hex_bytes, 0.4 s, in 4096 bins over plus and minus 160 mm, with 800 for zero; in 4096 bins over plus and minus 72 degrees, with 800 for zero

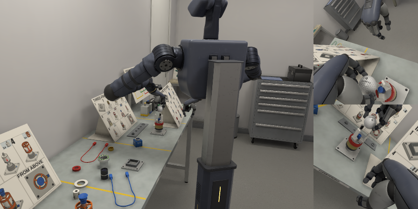R 230 507 1602, 0 100 1, -95 0 30, 16, tips 15 25 124, 15 69 126, 7 43 74, -10 40 66, -21 39 60. L 32 456 1581, 0 100 0, -74 0 -68, 24, tips 15 -20 124, 15 -72 125, 7 -45 63, -10 -43 55, -22 -42 50. Base. Camera 632, 1 26 96, 100 -2 0

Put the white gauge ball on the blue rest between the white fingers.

800800800800800800D5080080080080080080080080080080080080080080080081280D936800800800E8E800800800800800800800800800800800800800800800800800800
